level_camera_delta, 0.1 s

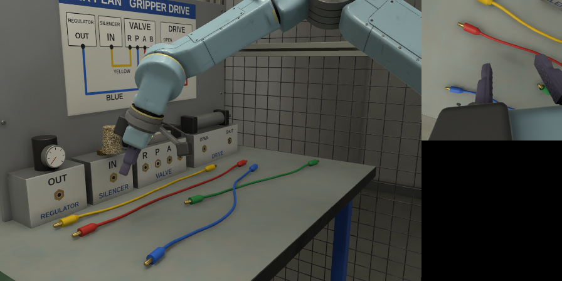R -161 206 703, -39 92 6, 4 -5 100, 55. Base. Camera 324, 0 21 98, 100 0 0

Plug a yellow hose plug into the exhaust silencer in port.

R480514494501481503500
